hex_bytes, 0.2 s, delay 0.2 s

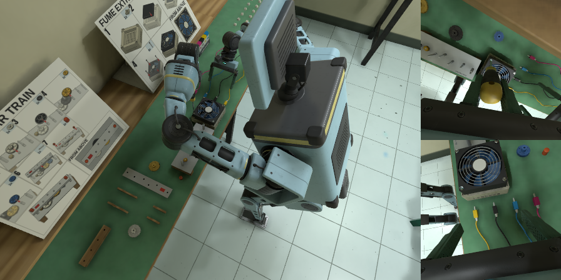R 53 987 873, -22 86 -45, -90 -1 43, 110. L -80 854 711, 0 100 1, 20 0 98, 32. Base. Camera 1892, 0 88 48, 100 0 0

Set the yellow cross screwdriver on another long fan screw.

80080080080080080000080A802813800800800FFF800800800
